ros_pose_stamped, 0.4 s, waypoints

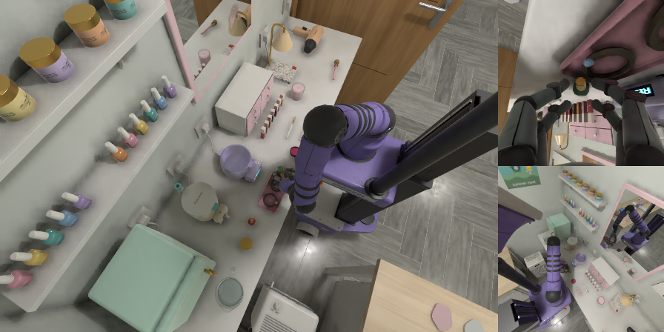R 283 208 39, 45 -55 -71, 77 63 0, 30, tips 18 -23 147, 18 23 147, -18 23 147, -18 -23 147. Camera 239 618 1004, 19 -36 -91, -90 -44 -1
pose: {position: {x: 0.2831, y: 0.2076, z: 0.0390}, orientation: {x: 0.395, y: 0.835, z: -0.164, w: 0.347}}
gripper: {position: 0.0299}
thumb: {thumb_x: 0.0184, thumb_y: -0.0233, thumb_z: 0.1470}
index: {index_x: 0.0184, index_y: 0.0226, index_z: 0.1467}
middle: {middle_x: -0.0184, middle_y: 0.0232, middle_z: 0.1470}
ring: {ring_x: -0.0184, ring_y: -0.0229, ring_z: 0.1466}

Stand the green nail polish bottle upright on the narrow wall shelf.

pose: {position: {x: 0.2831, y: 0.2076, z: 0.0389}, orientation: {x: 0.394, y: 0.835, z: -0.163, w: 0.347}}
gripper: {position: 0.0196}
thumb: {thumb_x: 0.0184, thumb_y: -0.0153, thumb_z: 0.1470}
index: {index_x: 0.0184, index_y: 0.0156, index_z: 0.1467}
middle: {middle_x: -0.0184, middle_y: 0.0152, middle_z: 0.1470}
ring: {ring_x: -0.0184, ring_y: -0.0159, ring_z: 0.1466}
